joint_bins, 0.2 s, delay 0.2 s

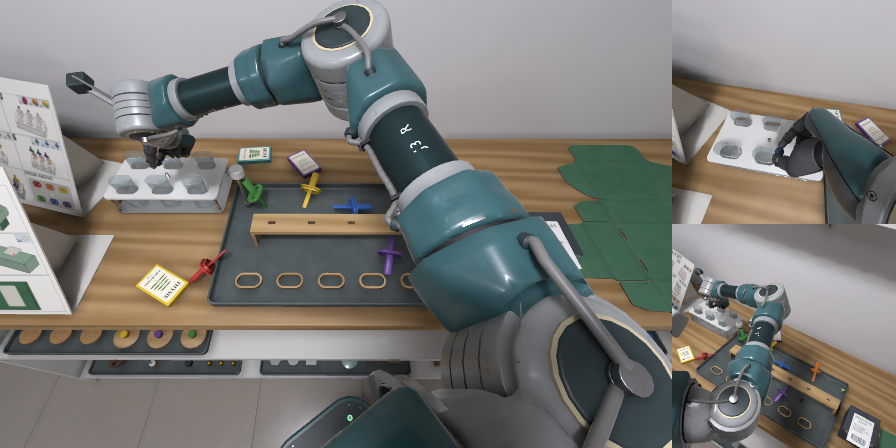R joints 98 18 -113 74 -115 56 -55, 727 -2 1039, 24 45 -86, 71 -68 -16, 3, tips 16 34 125, 16 59 126, 6 44 67, -10 41 60, -22 41 54. Torso joints 767. Base. Head -34 54. Camera 115 -44 1478, 48 -33 -82, -57 -82 0

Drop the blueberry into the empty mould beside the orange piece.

128 129 127 130 125 127 130 0 128 128 128 128 128 128 128 128 128 128 128 128 128 128 128 128 128 128 128 128 128
